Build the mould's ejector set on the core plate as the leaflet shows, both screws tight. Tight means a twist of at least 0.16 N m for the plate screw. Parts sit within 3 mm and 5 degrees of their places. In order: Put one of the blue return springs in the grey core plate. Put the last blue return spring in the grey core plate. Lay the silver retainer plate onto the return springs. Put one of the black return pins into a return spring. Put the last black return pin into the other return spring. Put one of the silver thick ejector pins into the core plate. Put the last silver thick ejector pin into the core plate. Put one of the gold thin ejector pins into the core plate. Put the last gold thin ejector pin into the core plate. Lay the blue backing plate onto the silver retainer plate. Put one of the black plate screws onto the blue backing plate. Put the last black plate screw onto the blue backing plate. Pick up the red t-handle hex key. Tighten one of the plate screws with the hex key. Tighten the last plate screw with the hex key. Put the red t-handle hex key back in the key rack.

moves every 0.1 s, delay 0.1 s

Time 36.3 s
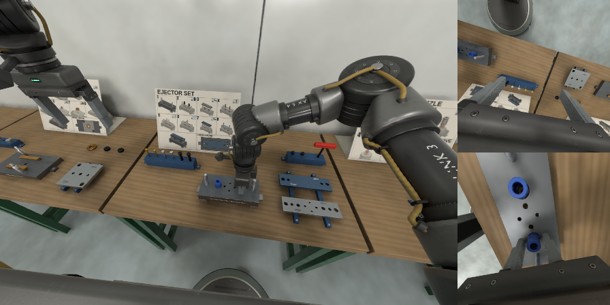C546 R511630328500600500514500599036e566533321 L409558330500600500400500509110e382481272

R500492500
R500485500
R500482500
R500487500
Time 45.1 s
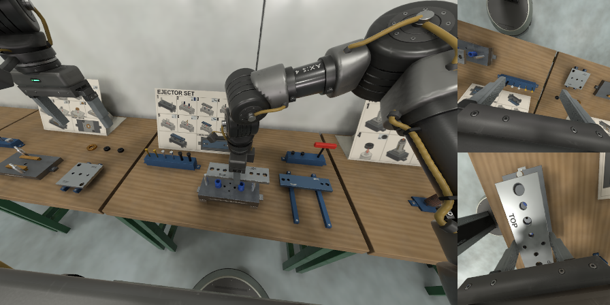C546 R505609328500600500514500599058e563517316 L409558330500600500400500509110e383481271

R486508503
R493511501
R498508500
R500504500
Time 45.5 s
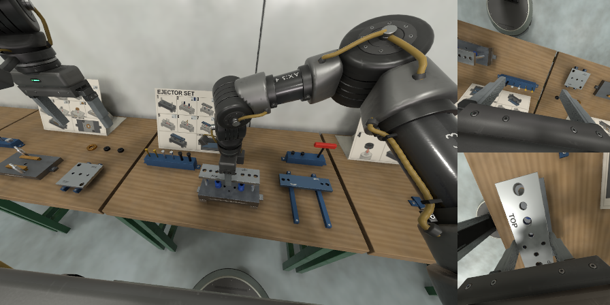C546 R500614329500600500514500599058e556520317 L409558330500600500400500509110e382481271

hold
R501498499
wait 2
R500496499
hold
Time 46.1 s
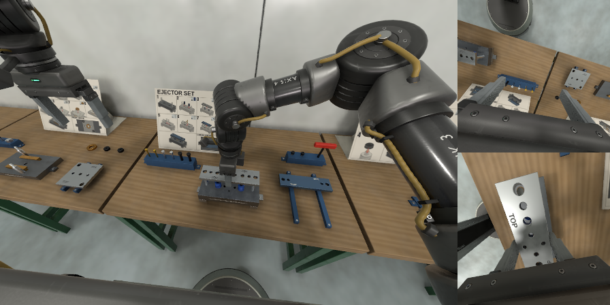C546 R500615329500600500514500599058e556522317 L409558330500600500400500509110e382481271

R500495498
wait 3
R500497499
R500499499
R500501499
